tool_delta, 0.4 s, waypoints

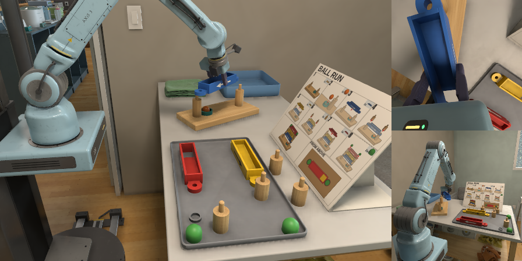R 105 315 1053, 27 90 34, 79 0 -62, 49. Base. Camera 496, 0 44 90, 100 0 0

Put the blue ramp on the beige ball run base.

R540467524486501528491 B500500500
